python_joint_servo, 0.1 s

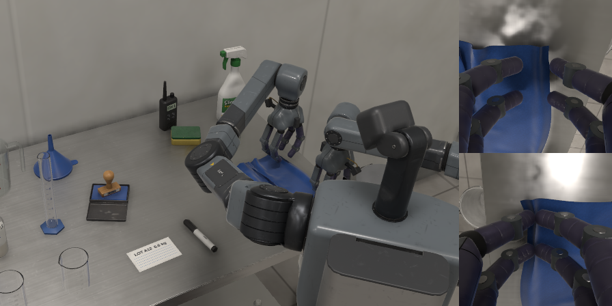R joints 84 13 -94 91 85 -84 -62, 594 118 23, -1 2 -100, -78 63 2, 0, tips 22 -9 177, 22 9 177, -22 7 177, -22 -10 177. L joints 61 36 -45 63 -124 102 -25, 732 287 35, -2 1 -100, 78 -63 -3, 29, tips 22 25 176, 22 -24 176, -22 -25 176, -22 25 176. Torso joints 657. Camera -986 135 1332, 78 14 -61, 23 -97 7
right.servo_j([1.472, 0.224, -1.640, 1.592, 1.490, -1.468, -1.090])
right.gripper.move(0.000)
right.move_thumb(0.022, -0.009, 0.177)
right.move_index(0.022, 0.009, 0.177)
right.move_middle(-0.022, 0.007, 0.177)
right.move_ring(-0.022, -0.010, 0.177)
left.servo_j([1.059, 0.634, -0.788, 1.095, -2.159, 1.779, -0.436])
left.gripper.move(0.029)
left.move_thumb(0.022, 0.025, 0.176)
left.move_index(0.022, -0.024, 0.176)
left.move_middle(-0.022, -0.025, 0.176)
left.move_ring(-0.022, 0.025, 0.176)
torso.move(0.657)

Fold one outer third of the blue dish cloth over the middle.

right.move_thumb(0.022, 0.002, 0.172)
right.move_index(0.022, -0.005, 0.171)
right.move_middle(-0.022, -0.007, 0.171)
right.move_ring(-0.022, 0.005, 0.170)
left.servo_j([1.060, 0.631, -0.789, 1.092, -2.160, 1.778, -0.435])
left.move_index(0.022, -0.025, 0.176)
